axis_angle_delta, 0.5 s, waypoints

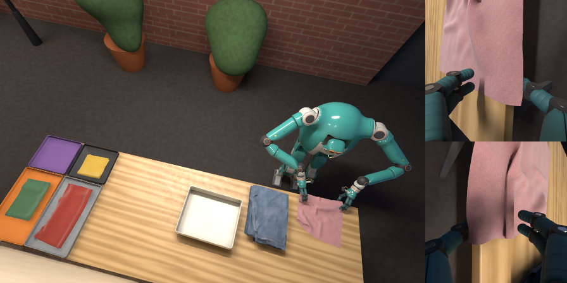R 458 -107 815, 60 39 -70, 74 5 67, 66, tips 0 -42 146, 12 41 147, -12 41 147. L 452 168 809, 63 -34 -70, -75 -1 -67, 66, tips 0 42 145, 12 -41 146, -12 -41 147. Base. Camera 1094 -736 2483, -48 -6 -87, -23 97 5

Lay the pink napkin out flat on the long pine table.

right position: 0.1 0.0 1.4; rotation: -0.57 0.79 -0.24 0.4; gripper: 6.6; thumb: 0.0 -0.1 0.0; index: 0.0 0.0 0.0; middle: 0.0 0.0 0.0
left position: 0.0 0.2 1.4; rotation: 0.62 0.78 -0.07 0.4; gripper: 6.7; thumb: 0.0 0.1 0.0; index: 0.0 0.0 0.0; middle: 0.0 0.0 0.0
base: 0.0 0.0 0.0
